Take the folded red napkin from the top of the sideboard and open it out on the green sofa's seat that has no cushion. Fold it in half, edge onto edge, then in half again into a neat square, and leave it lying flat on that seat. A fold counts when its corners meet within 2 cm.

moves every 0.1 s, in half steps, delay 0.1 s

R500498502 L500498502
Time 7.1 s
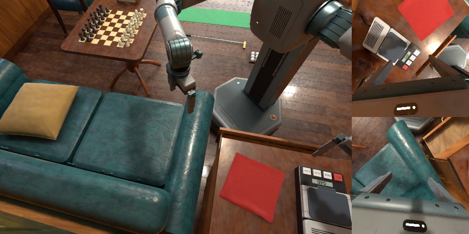C561 R501678363500600500552500415128e491620447 L622670283500600500448500585128e700626307

E490498
E466491
E431483
E398474
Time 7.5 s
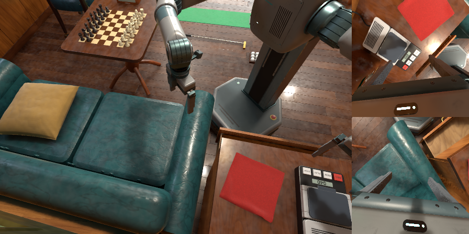C561 R501678363500600500552500415128e491620447 L622670283500600500448500585128e700626307

R501498504 L501496504 E377469
R501498504 E373468
E388472
E419480
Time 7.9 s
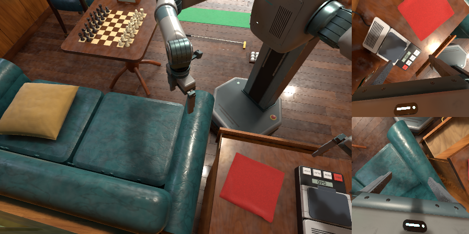C561 R501678363500600500552500415128e491620447 L622670283500600500448500585128e700626307

hold
hold
hold
hold
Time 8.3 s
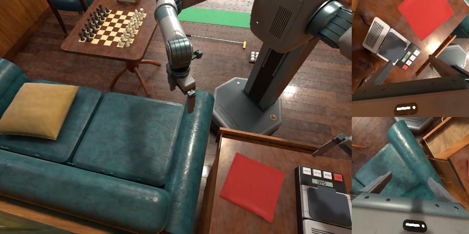C561 R501678363500600500552500415128e491620447 L622670283500600500448500585128e700626307

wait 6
L500498503
hold
L500500503
L499500504
L499500504
L499500504502500501500
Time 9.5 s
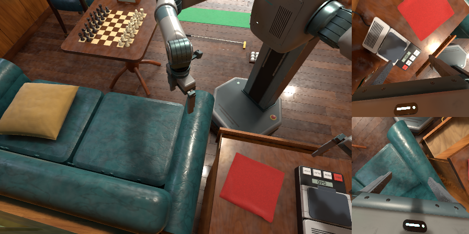C561 R501678363500600500552500415128e491620447 L621670283500600500448500585128e700626307

L499502504
L497502503502502501500
L497502503
L496502505
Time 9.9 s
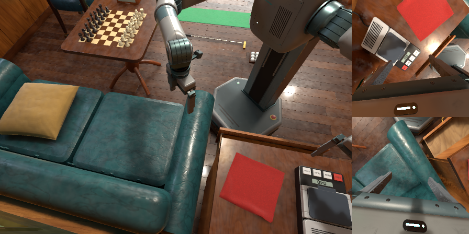C561 R501678363500600500552500415128e491620447 L621671283499600501449499586128e700626307

L498502506502500501500
L498504506
L496504505502502501500
L496504505502502501500
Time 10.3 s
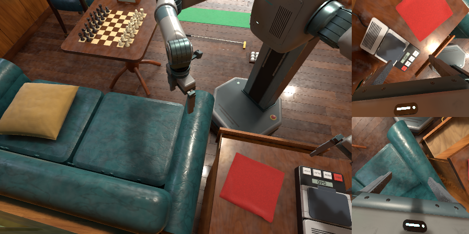C561 R501678363500600500552500415128e491620447 L620672284499600502449498586128e700627307

L493504505502502501500
L492504506502502501500
L492504506502502501500
L492504506502502501500
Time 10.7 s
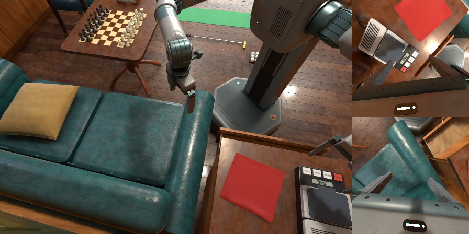C561 R501678363500600500552500415128e491620447 L619673284499600503450497586128e699626306

L492504506503502503500
L492504506
L492504506503502503500
L491504508
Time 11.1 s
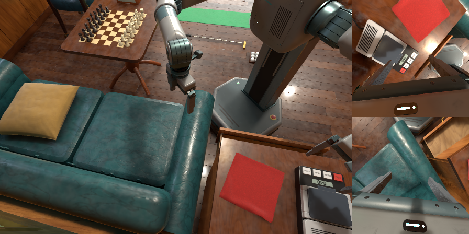C561 R501678363500600500552500415128e491620447 L618674285498600505451495587128e699626306

L489506507502504501500
L488506508502504501500
L488506508502504501500
L486504507500504503500
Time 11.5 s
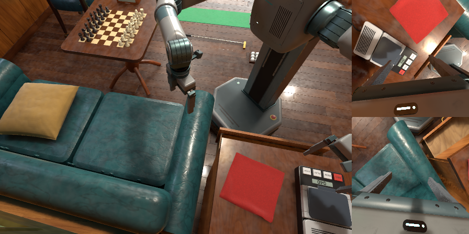C561 R501678363500600500552500415128e491620447 L616675285497600506452494588128e698626306

L486504507500504503500
L485504509502504504500e491498495
L485504509503504503500e489496494
L485504509e488494493
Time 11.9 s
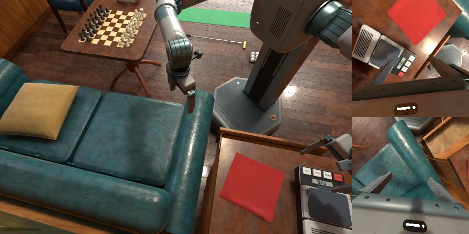C561 R501679363500600500552500415128e491620447 L614676286496600507454492589128e697625305

L484502507502504501500e485490493
L484502507502504501500e485488493
L484502507502506501500e472560487
Re503502497 L484502507e484492492
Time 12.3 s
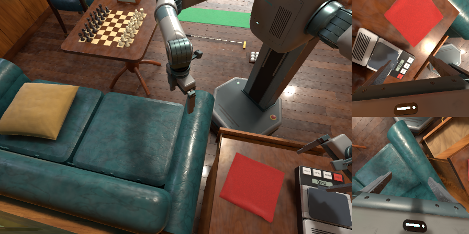C561 R501678363500600500552500415128e491620447 L611677287495600508456491590128e695624304

L482500509502506501500e484488492
L481494508e482478493
L482498509499506502500e485484493
Re501502498 L484500507499506502500e469572487
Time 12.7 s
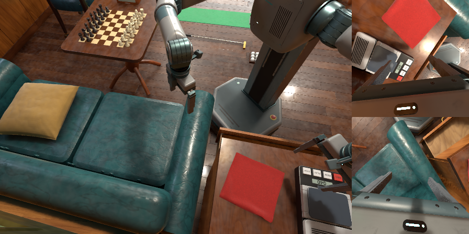C561 R501678363500600500552500415128e491620447 L608678288495599509459490591128e693622303

L484498507e484488492
Re503504497 L484498507500506500500
L482494506
L485498506500506500500
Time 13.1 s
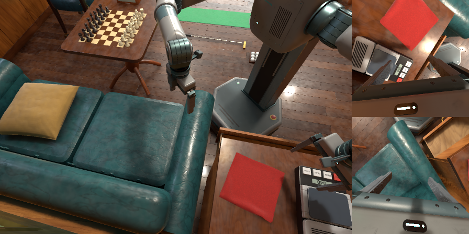C561 R501678363500600500552500415128e491620447 L606678288495600509462490592128e691621302

L485496506
L486494504499506502500
L486494504
L487494503498504499500
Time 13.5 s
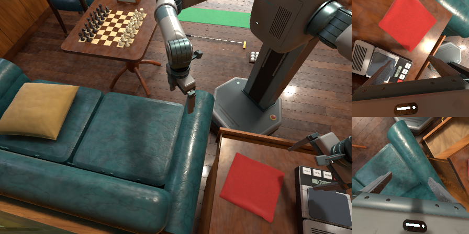C561 R501678363500600500552500415128e491620447 L603677289495600509464490593128e689620301

L487494503498504499500
L489494504498504499500
L490492502497504500500
L490492502497504500500
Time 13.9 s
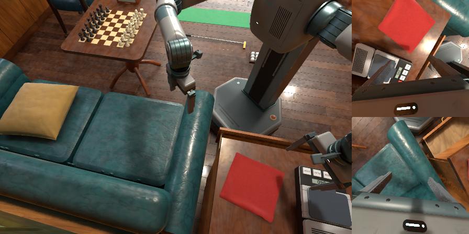C561 R501678363500600500552500415128e491620447 L601677289496600508466491594128e687619300

L492490501496504499500e487462500
L492490501497504497500e487422503
L494490501497504497500e484368513
L496488499
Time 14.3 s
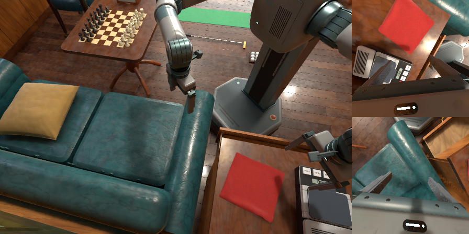C561 R501678363500600500552500415128e491620447 L599676289497600507469492595128e685614300

L501488496496502499500
L508486491
L509486492496500499500
L504490495
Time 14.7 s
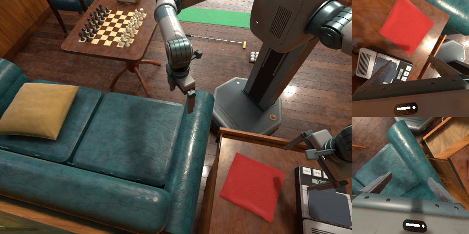C561 R501678363500600500552500415128e491620447 L599675288497600505470494595128e685602302

L500492497497502497500
L498490499
L500490500497502497500
L501490498
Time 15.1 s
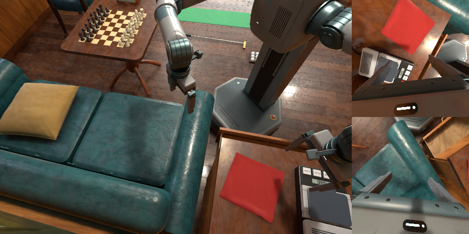C561 R501679363500600500552500415128e491620447 L599674287498600504471496595128e683600302

L503490500
L503492497497500500500
L501492498496500499500
L501492498
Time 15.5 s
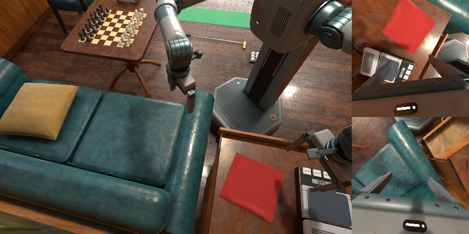C561 R501678363500600500552500415128e491620447 L599673287499600502471497596128e683599302

L503492500
L504492498
L504492498498500499500
L504492498
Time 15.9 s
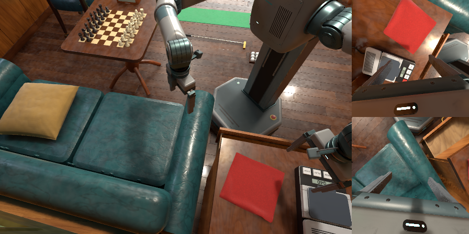C561 R501678363500600500552500415128e491620447 L599672286499600502471498596128e683599302

L503492500
L503492500498500499500
hold
L503494500
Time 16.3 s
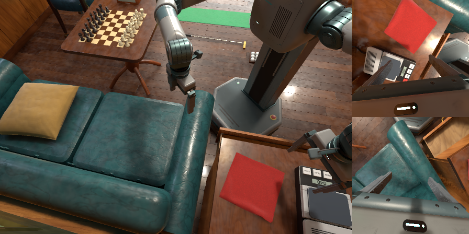C561 R501678363500600500552500415128e491620447 L599671286500600501471499596128e683598302

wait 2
L503496503
L503496503
L503496503497500500500
hold
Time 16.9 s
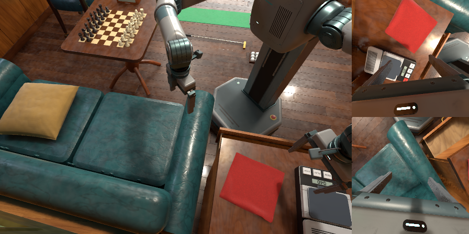C561 R501678363500600500552500415128e491620447 L600671285500600501471499596128e683598302

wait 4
L502496504
hold
L502494504
hold
hold
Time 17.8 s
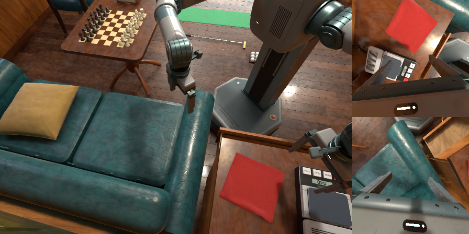C561 R501678363500600500552500415128e491620447 L600670285500600500471500596128e684598303

hold
R503498500499500502494 L500498503500500500483
R512498492495494503500
R525500479491488505488 L500498503500500500462
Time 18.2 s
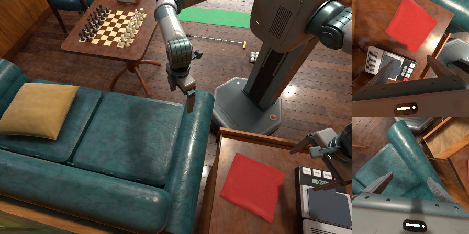C561 R501678362499600500552500415122e491620447 L600670285500600500471500596111e684598302

R542500462484478510500
R557502446479470513488 L502496504500502500460
R568502437473464517500 L502498504500502500463
R572502432472462518488 L502498504500502500476
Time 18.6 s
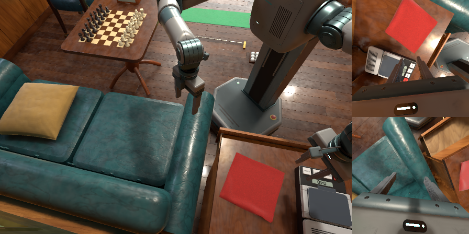C561 R510679354493599487566495425086e492620445 L600670285500600500472500596024e684598302

R574500432470462517500
R574500432470462517487
R574500432470462517500
R576500430470462517488
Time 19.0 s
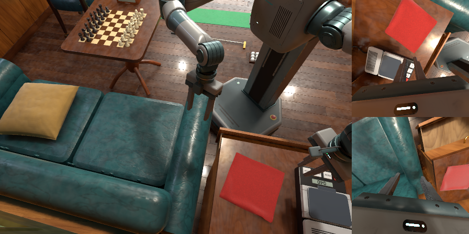C561 R520680344488595472579492439073e495621441 L600670286500600500472500596022e684598302

R577498429470462517500
R577498429470462517488
R578498430470462517500
R577498431471460520488
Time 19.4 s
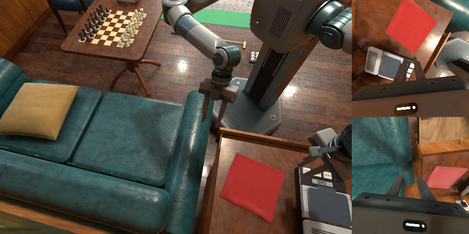C561 R532680332487589455591492458049e498623436 L600670285500600500472500596022e683598302

R579498433469460519500
R579498433470462517492
R584502432472462516500
R590508429471462513500e534546465
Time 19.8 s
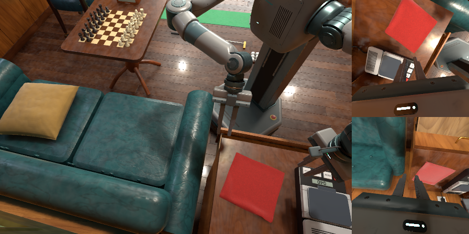C561 R546680319491578438598497482029e502626431 L600670286500600500472500596022e683598302

R601522428471460510500e538560464
R614536425472460503500e543572463
R624546426472458500500
R626548425473458498500
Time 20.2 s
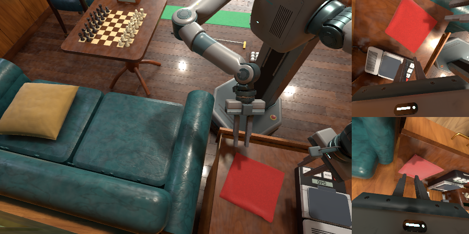C561 R563686307504568427600499504029e509635425 L600670285500600500472500596022e683598302

R629550425474458497500
R627552428474460497500
R611552431477464497500
R592552439481472498500
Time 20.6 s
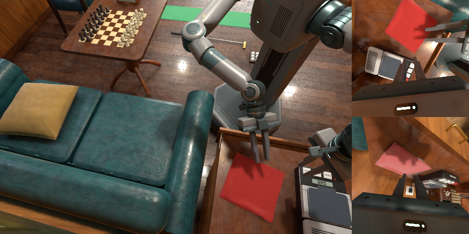C561 R583694295521558421597500526029e519646419 L600670285500600500472500596022e683598302

R561544452486482499500
R536534465
R515520481
hold
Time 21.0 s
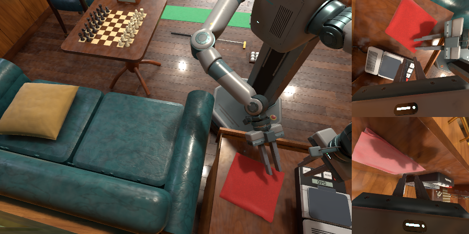C561 R589700289526554420595500531029e526651415 L600670285500600500472500596022e683597302

R501502498500500500500
hold
hold
hold
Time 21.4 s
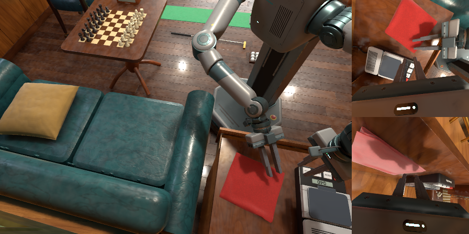C561 R589700289526554420595500531029e527651414 L600670286500600500472500596022e683597302

R501500506
R502502507
R505506509
R507508511
R507510511
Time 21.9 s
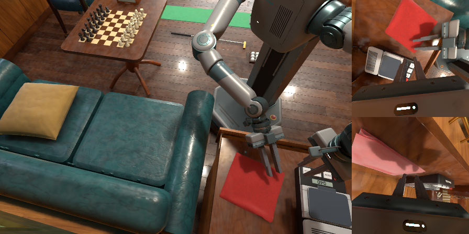C561 R589702290526554420595500531029e527652415 L600670286500600500472500596022e683597302

R505512509
R502514507
R501514506
R500514503
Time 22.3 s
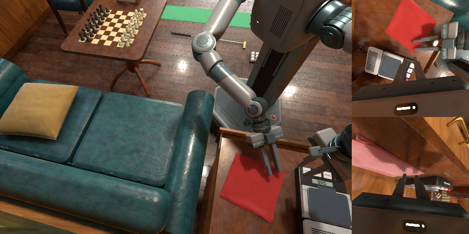C561 R590704290526554420595500531029e527654415 L600670286500600500472500596022e683597302

R500512503
R502512504
R502512504
R502514504
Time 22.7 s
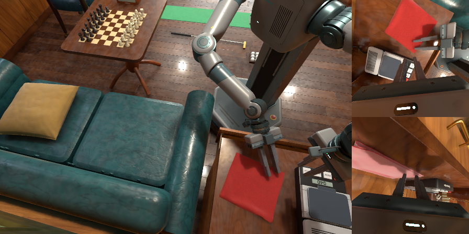C561 R590706290526554420595500531029e527656416 L600670286500600500472500596022e683597302

R500514503
R500498503
hold
hold
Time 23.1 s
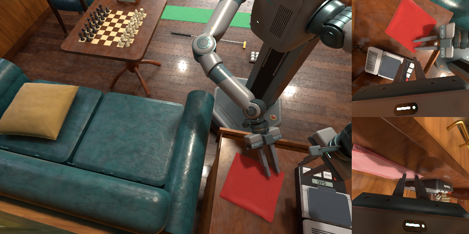C561 R590706290526554420595500531029e527656416 L600670286500600500472500596022e683597302

R500498503502500501497
R500498503500500500490
R500498503500500500505
R500498503500500500509
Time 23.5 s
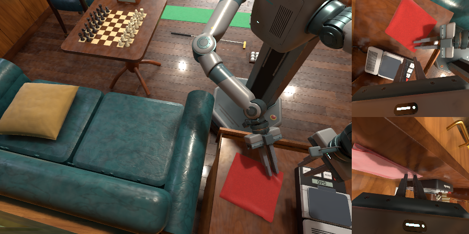C561 R590706290526554420595500531031e527656416 L600670286500600500472500596022e683597302

hold
hold
hold
R500500503500500500493
hold
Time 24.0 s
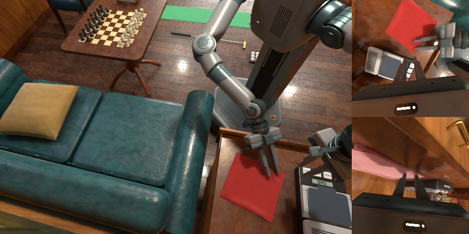C561 R590706290526554420595500531021e527656416 L600670286500600500472500596022e683597302

R500500503500500500490
R500500503500500500490
R500500503500500500496
hold
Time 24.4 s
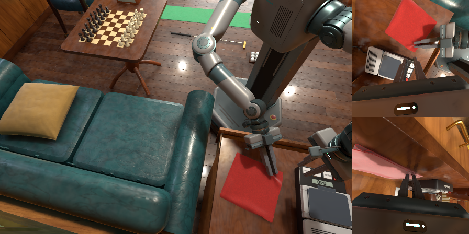C561 R590706290527554420595500532008e527656416 L600670286500600500472500596022e683597302

hold
hold
R500500503502500501495
hold
hold
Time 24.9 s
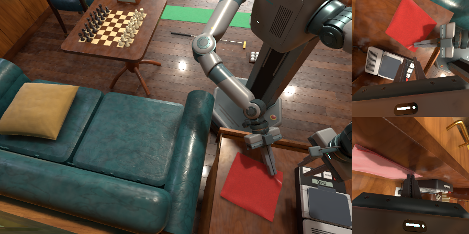C561 R590706291527554420595500532002e527656416 L600670286500600500472500596022e683597302

R496494507497504500500
R489486514496506499500
R477472522491514495500
R464458525489520494500
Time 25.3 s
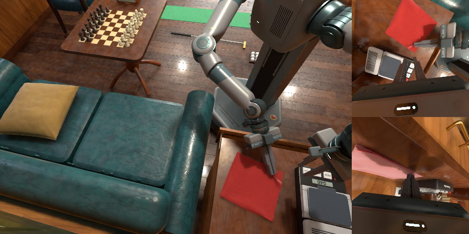C561 R589706291525553419595500530002e526658418 L600670285500600500472500596022e683597302

R460450517493526486500
R459446503500530482500
R462446489506532474500
R464446484510534472500
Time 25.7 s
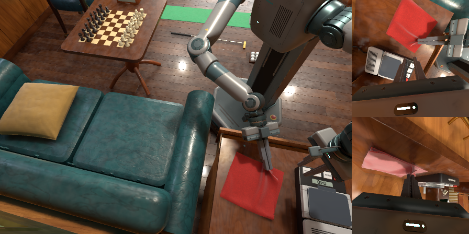C561 R582698293517550415599491514002e523662421 L600670286500600500472500596022e683597302

R464448484511536470500
R464448484511536470500
R462454487510536469500
R460462488507536469500
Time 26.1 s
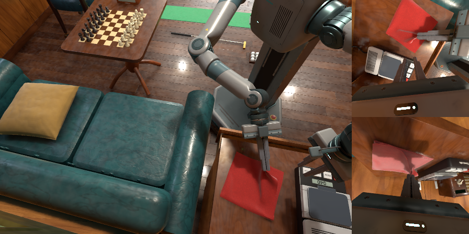C561 R576690290509553416597475494002e525661419 L600670285500600500472500596022e683597302

R457472493504534467500
R455478494501534467500
R453482497501534467500
R454484499501534467500
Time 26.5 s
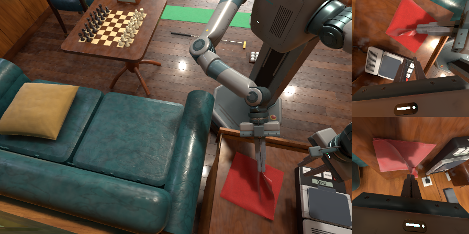C561 R569686289503554416588458476002e527663419 L600670286500600500472500596022e683597302

R462486499500530472500e503504500
R469488500501524477500e498494499
R480492502499516486500e497490497
Re500494497
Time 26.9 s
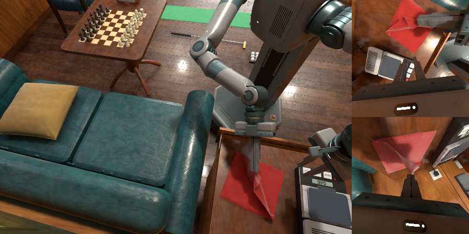C561 R564685288499554416578448465002e527664419 L600670286500600500472500596022e683597302

hold
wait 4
R502496504
R502494504
hold
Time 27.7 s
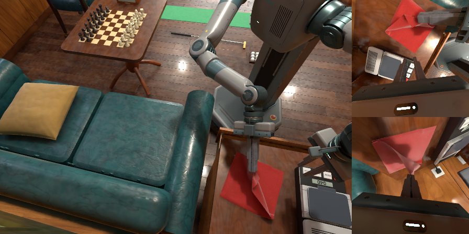C561 R563684288498554416576446463002e526663420 L600670286500600500472500596022e683597302

hold
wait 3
L503498503
L504498501
L508498499500498500500
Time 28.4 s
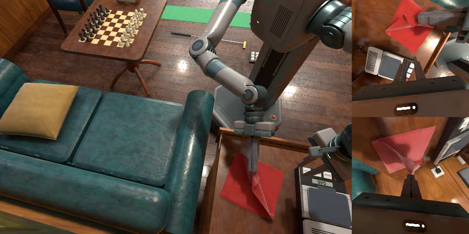C561 R563684288498554416576446463002e526663420 L600670285500600500472500596022e684598302

L511496499500496500500e506502502
L515496497e510502503
L518498497500496500500e512502505
L521498497500494500500e515506504
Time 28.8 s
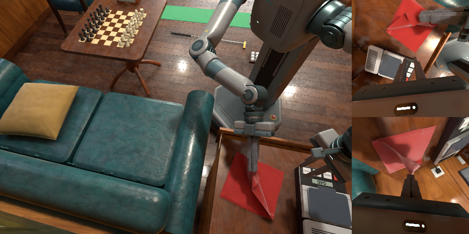C561 R563684288498554416576446463002e526663420 L602670285500600500470500595022e685598303

L522500495499494502500e516508506
L522500495499494502500e519510505
L525502495500494500500e519510505
L527502496500492500500e519512505
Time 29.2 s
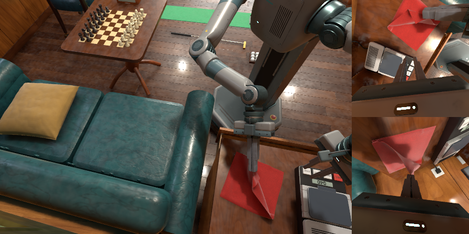C561 R563684288498554416576446463002e526663420 L605671284499600500467500595022e689600304

L527504496500492500500e519516505
L528506497502492501500e521518507
L527508499502492501500e521518507
L526510500502492501500e519522505
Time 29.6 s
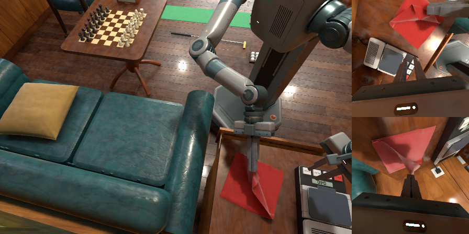C561 R563684288498554416576446463002e526663420 L609672282499600501463499593022e693604305

L523510501502492501500e517526504
L522512502502494501500e517526504
L517514504504494501500e516528503
L515516507504496501500e514534501
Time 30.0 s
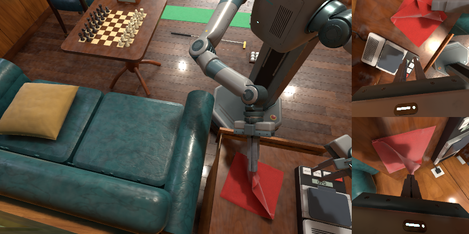C561 R563684288498554416576446463002e526663420 L613674282497600502459497591022e696608306

L512518507504496501500e507540498
L508518509504496501500e505546497
L504518511e505546497
L498518512503498503500e499548494
